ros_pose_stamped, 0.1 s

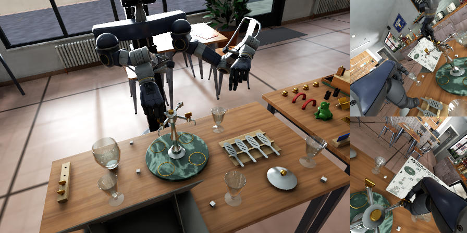R 660 -79 284, 9 0 -100, 100 -3 9, 0, tips 16 39 124, 17 53 125, 6 45 63, -10 43 56, -22 42 51. L 578 272 281, 36 -36 -86, -61 61 -50, 48, tips 15 -4 124, 15 -89 125, 6 -43 74, -10 -40 66, -21 -39 59. Base. Camera 1288 -164 765, -78 18 -61, 30 95 -10
right_pose: {position: {x: 0.6603, y: -0.0793, z: 0.2836}, orientation: {x: 0.717, y: 0.696, z: 0.029, w: 0.031}}
right_gripper: {position: 0.0000}
right_thumb: {thumb_x: 0.0157, thumb_y: 0.0388, thumb_z: 0.1240}
right_index: {index_x: 0.0169, index_y: 0.0535, index_z: 0.1251}
right_middle: {middle_x: 0.0062, middle_y: 0.0450, middle_z: 0.0630}
right_ring: {ring_x: -0.0104, ring_y: 0.0429, ring_z: 0.0558}
right_little: {little_x: -0.0218, little_y: 0.0416, little_z: 0.0509}
left_pose: {position: {x: 0.5781, y: 0.2715, z: 0.2814}, orientation: {x: -0.372, y: 0.891, z: -0.241, w: 0.100}}
left_gripper: {position: 0.0476}
left_thumb: {thumb_x: 0.0150, thumb_y: -0.0038, thumb_z: 0.1242}
left_index: {index_x: 0.0152, index_y: -0.0893, index_z: 0.1254}
left_middle: {middle_x: 0.0057, middle_y: -0.0435, middle_z: 0.0739}
left_ring: {ring_x: -0.0097, ring_y: -0.0399, ring_z: 0.0658}
left_little: {little_x: -0.0212, little_y: -0.0388, little_z: 0.0595}
base: {forward: 0.0000, left: 0.0000, turn_left: 0.000}

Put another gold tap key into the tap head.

right_pose: {position: {x: 0.6607, y: -0.0799, z: 0.2804}, orientation: {x: 0.716, y: 0.696, z: 0.029, w: 0.031}}
right_thumb: {thumb_x: 0.0202, thumb_y: 0.0608, thumb_z: 0.1150}
right_index: {index_x: 0.0202, index_y: 0.0330, index_z: 0.1151}
right_ring: {ring_x: -0.0101, ring_y: 0.0424, ring_z: 0.0559}
right_little: {little_x: -0.0213, little_y: 0.0412, little_z: 0.0517}
left_pose: {position: {x: 0.5781, y: 0.2713, z: 0.2814}, orientation: {x: -0.372, y: 0.891, z: -0.241, w: 0.100}}
left_gripper: {position: 0.0474}
left_thumb: {thumb_x: 0.0148, thumb_y: -0.0036, thumb_z: 0.1240}
left_middle: {middle_x: 0.0057, middle_y: -0.0435, middle_z: 0.0740}
left_ring: {ring_x: -0.0097, ring_y: -0.0399, ring_z: 0.0659}
left_little: {little_x: -0.0211, little_y: -0.0388, little_z: 0.0595}
